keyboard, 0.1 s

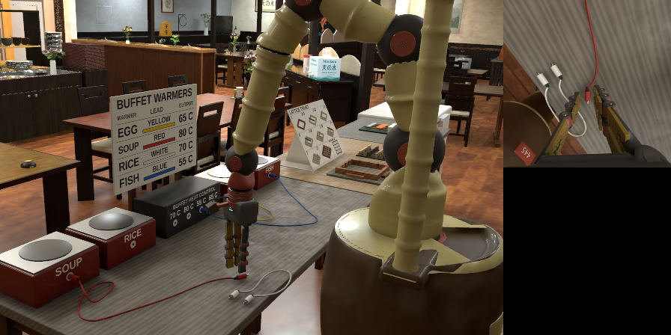R -11 622 1233, 0 100 0, -55 0 84, 27. Base. Camera 674, 1 28 96, 100 -4 0

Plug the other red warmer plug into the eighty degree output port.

> d1 f5 w1
